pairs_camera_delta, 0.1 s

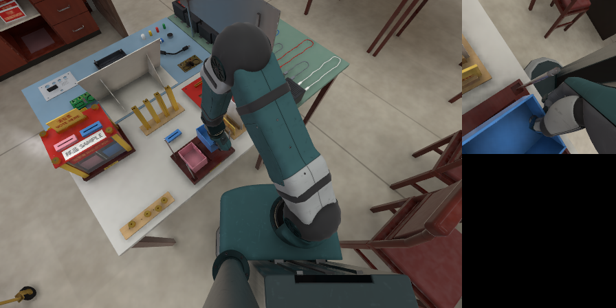R -66 -42 897, -44 11 89, 70 67 25, 0, tips 18 49 120, 20 40 67, 5 38 63. Base. Head 0 66. Camera 1717, 0 -41 -91

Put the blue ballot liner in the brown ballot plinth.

position x=+0 y=+13 z=+28 rotation rx=+0.2 ry=-0.2 rz=+0.1 thumb thumb_x=-1 thumb_y=+14 thumb_z=-7 index index_x=+0 index_y=-3 index_z=+0 middle middle_x=+0 middle_y=-1 middle_z=-1 | base forward=+0 left=+0 turn_left=+0.0
